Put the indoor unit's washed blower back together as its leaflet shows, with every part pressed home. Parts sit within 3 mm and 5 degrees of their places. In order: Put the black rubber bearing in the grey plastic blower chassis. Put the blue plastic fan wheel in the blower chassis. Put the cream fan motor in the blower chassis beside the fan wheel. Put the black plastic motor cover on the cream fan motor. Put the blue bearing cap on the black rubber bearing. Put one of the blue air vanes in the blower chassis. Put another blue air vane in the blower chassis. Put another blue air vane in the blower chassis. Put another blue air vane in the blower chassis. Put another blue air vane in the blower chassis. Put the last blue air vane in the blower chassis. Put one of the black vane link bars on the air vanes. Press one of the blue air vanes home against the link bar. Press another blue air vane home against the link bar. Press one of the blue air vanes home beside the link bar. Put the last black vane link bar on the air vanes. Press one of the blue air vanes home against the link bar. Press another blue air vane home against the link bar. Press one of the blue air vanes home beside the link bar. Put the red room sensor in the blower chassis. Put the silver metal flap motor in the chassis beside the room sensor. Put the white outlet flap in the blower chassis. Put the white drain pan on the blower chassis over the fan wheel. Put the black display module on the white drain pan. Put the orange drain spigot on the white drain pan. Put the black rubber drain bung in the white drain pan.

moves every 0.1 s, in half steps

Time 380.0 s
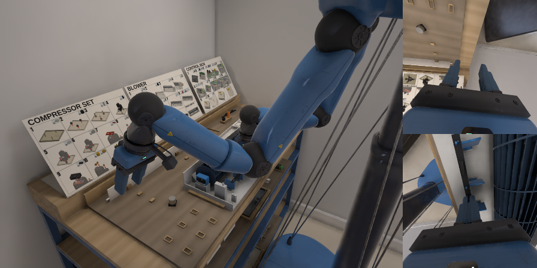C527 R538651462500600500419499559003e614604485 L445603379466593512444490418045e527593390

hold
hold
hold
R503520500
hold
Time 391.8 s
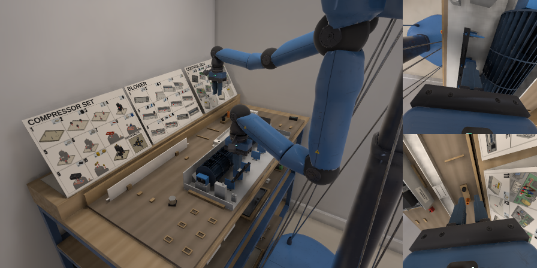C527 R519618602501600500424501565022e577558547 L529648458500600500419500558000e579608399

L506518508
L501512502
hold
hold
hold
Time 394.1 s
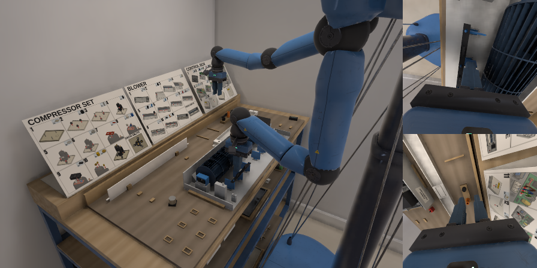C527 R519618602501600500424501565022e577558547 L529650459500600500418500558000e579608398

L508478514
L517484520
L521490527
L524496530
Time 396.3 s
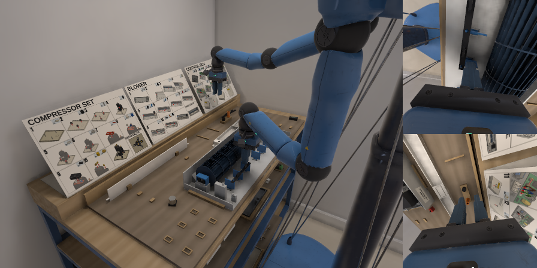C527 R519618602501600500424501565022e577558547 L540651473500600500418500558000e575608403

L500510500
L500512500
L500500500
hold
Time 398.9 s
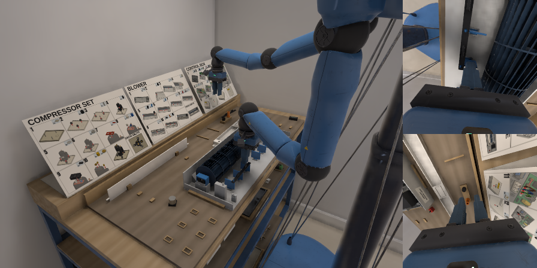C527 R519618602501600500424501565022e577558547 L539651473500600500418500558000e575608403

hold
hold
hold
hold
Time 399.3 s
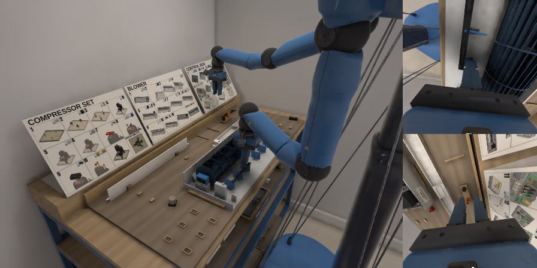C527 R519618602501600500424501565022e577558547 L540651473500600500418500558000e575608403

L500498497
L500496497
L500494500
hold
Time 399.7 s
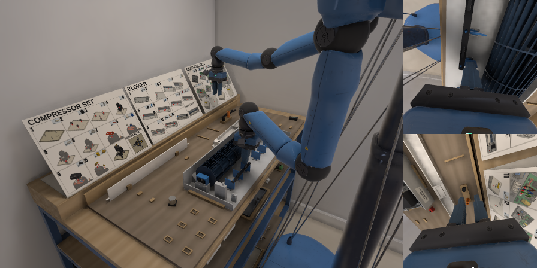C527 R519618602501600500424501565022e577558547 L540651472500600500418500558000e575608403

L500500500
L497504500
hold
L500502500
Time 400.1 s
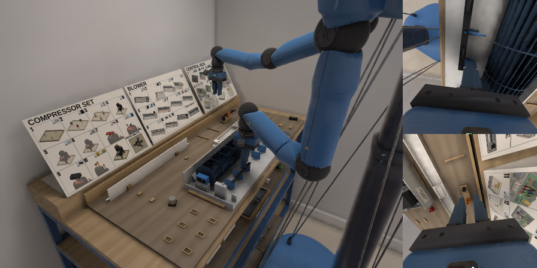C527 R519618602501600500424501565022e577558547 L539651473500600500418500558000e575608403

L502504499
L502504499
L502504499
L502506499
L502508499
L502510499
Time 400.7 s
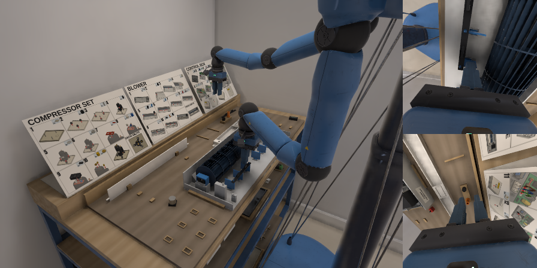C527 R519618602501600500424501565022e577558547 L539651473500600500418500558000e575608403

L500500500
L502500499
hold
hold
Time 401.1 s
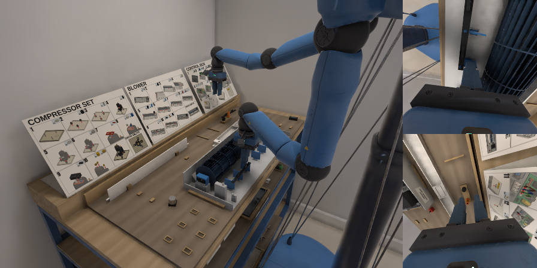C527 R519618602501600500424501565022e577558547 L539651473500600500418500558000e575608403

hold
hold
L499492498500496500500
L499482498500492500514
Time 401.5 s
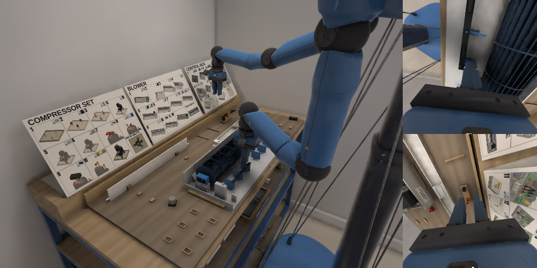C527 R519618602501600500424501565022e577558547 L539650472500600500417500556000e575608403

L497474500500488500507
L497472500500484500508
L500480500500476500500
L502494499500468500500
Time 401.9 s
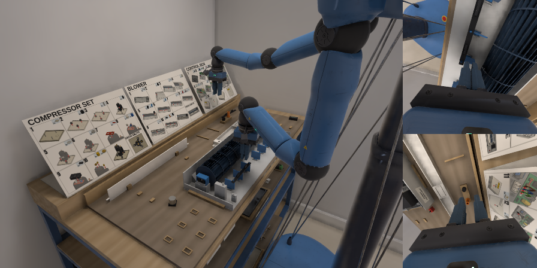C527 R519618602501600500424501565022e577558547 L539646472500600500410500543004e575608404

L500500500500464500504
L500500500500464500507
L501498502500464500500
L501498502500464500500
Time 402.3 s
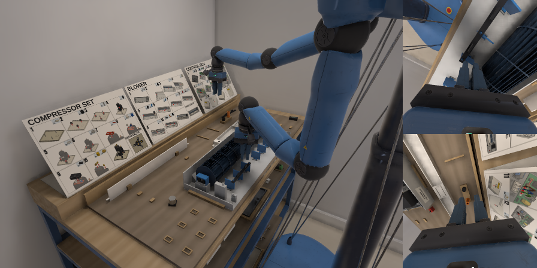C527 R519618602501600500424501565022e577558547 L539646473500600500401500516011e574608404

L500498500500464500500
L500500500500464500504
L500500500500464500500
L500500500500466500500
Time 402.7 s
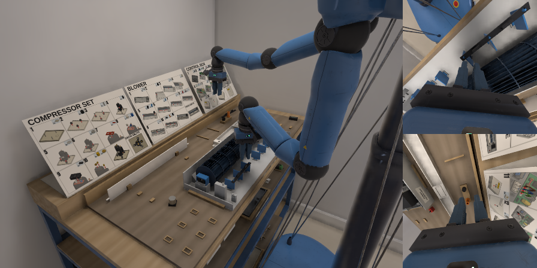C527 R519618602501600500424501565022e577558547 L539645473500600500401500488015e574608404

L500500500500466500500
L501498502500464500504
L501498502500464500500
L500500500500464500500
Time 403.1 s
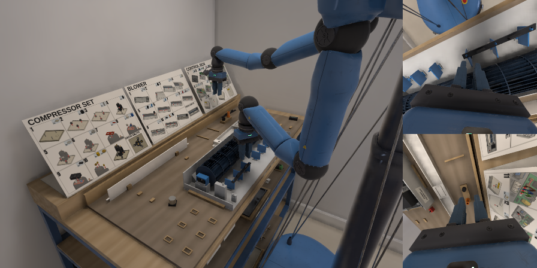C527 R519618602501600500424501565022e577558547 L539645473500600500408500461019e574608405

L500500500500464500500
L500500500500464500504
L500500500500464500500
L500500500500466500500
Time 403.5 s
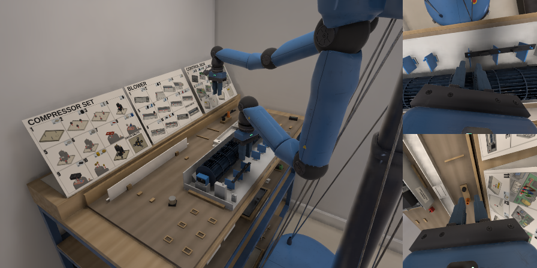C527 R519618602501600500424501565022e577558547 L539645473500600500422500437023e574608405

L500504500500466500500
L498510501500466500500
L500518500500470500500
L502526499502478499504
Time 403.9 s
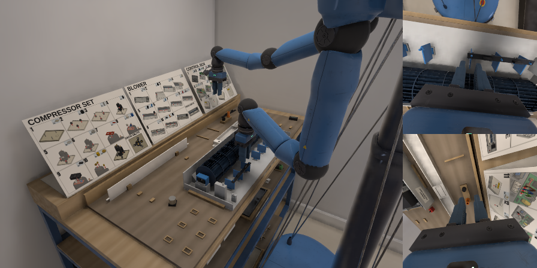C527 R519618602501600500424501565022e577558547 L539649474500600500439500421023e574608405

L502530499502488499500
L500530500
L500526500501500502497
L500520500
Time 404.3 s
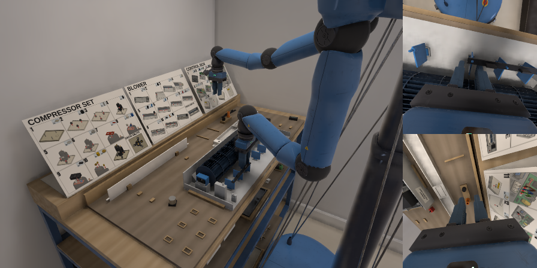C527 R519618602501600500424501565022e577558547 L539655473500600501442500418026e575608403

hold
L500502500
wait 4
L500500500500500500476
hold
hold
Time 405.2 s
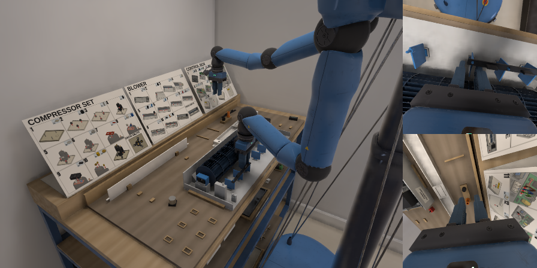C527 R519618602501600500424501565022e577558547 L539656474500600501442500419024e575608403

L502498499
hold
hold
hold
hold
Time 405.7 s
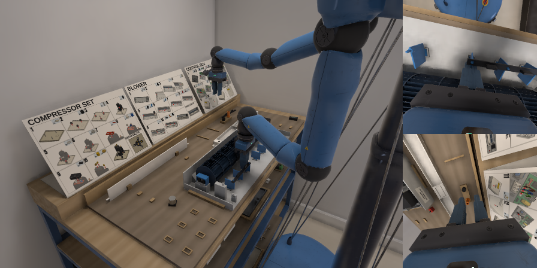C527 R519618602501600500424501565022e577558547 L539656473500600500442500419002e575608403

hold
L500498500
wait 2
L502498499
L502498499
hold
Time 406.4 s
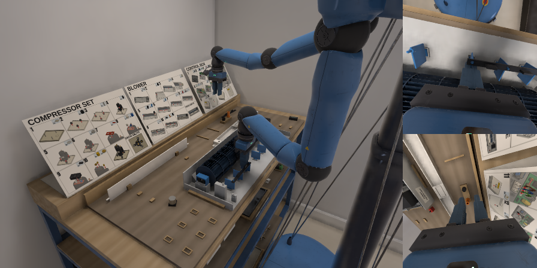C527 R519618602501600500424501565022e577558547 L539655473500600501442500419002e575608403

L500498500
L500496500
hold
L500498500
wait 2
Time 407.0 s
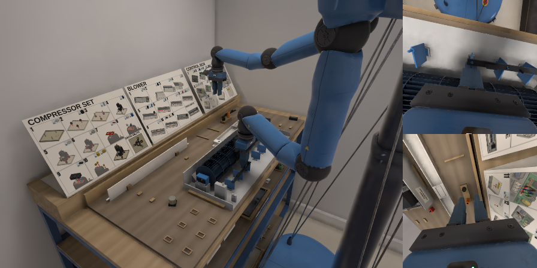C527 R519618602501600500424501565022e577558547 L539655473500600501442500419002e575608403

hold
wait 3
L500502500
hold
L500504500
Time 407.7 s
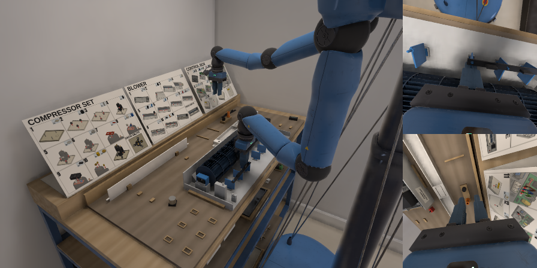C527 R519618602501600500424501565022e577558547 L539655474500600501442500419002e575608403

L500504500
L500504500
L500504500
L500506500
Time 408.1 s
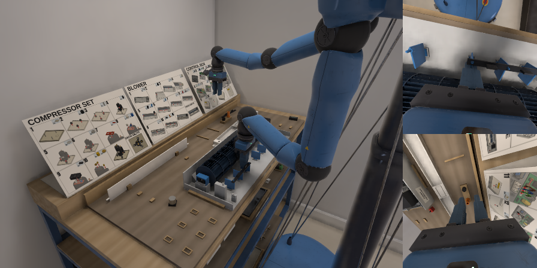C527 R519618602501600500424501565022e577558547 L539656474500600501442500419002e575608403

L500500500
hold
hold
hold
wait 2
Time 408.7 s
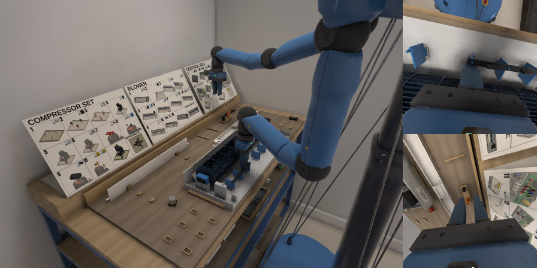C527 R519618602501600500424501565022e577558547 L539656474500600501442500419002e575608403

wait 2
L500502500
L498504501
L500504503
L501506502500500500500
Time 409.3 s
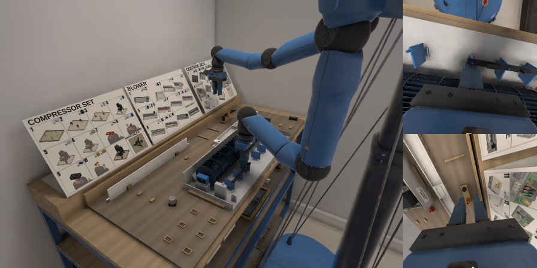C527 R520618601501600500424501565022e577558547 L539656474500600500442500419002e575608403

L501508502
hold
L500500500500500500500
hold
hold
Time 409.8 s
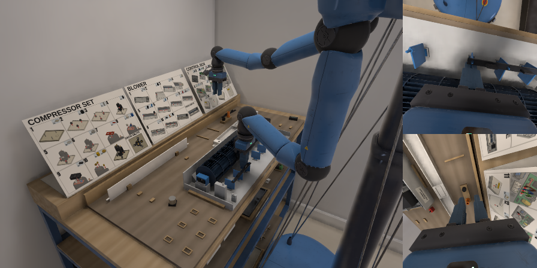C527 R519618602501600500424501565022e577558547 L539656474500600500442500419002e575608403

hold
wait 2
L501498502
L500496503
L498494501
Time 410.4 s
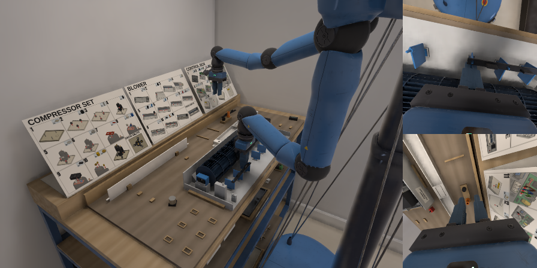C527 R519618602501600500424501565022e577558547 L539656474500600500442500419002e575608403

L501492502
hold
hold
hold
hold
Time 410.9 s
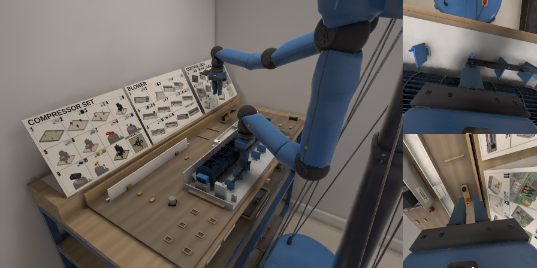C527 R519618602501600500424501565022e577558547 L539655474500600500442500419002e575608404

hold
L499502498
L499504498
L499504498
L500506500
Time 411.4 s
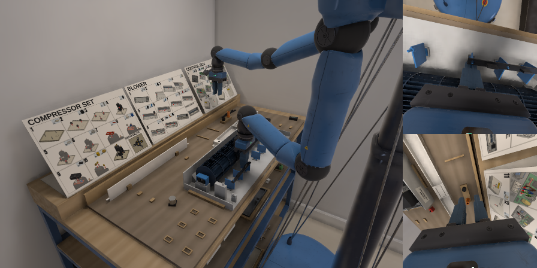C527 R519618602501600500424501565022e577558547 L539655474500600500442500419002e575608403

L500508500
L500506500
L497506500
L497508500
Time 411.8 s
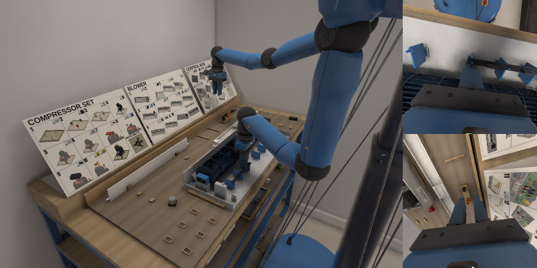C527 R520618602501600500424501565022e577558547 L539656474500600500442500419002e575608403

L497510500
L499512498
L498500501500500500500
hold
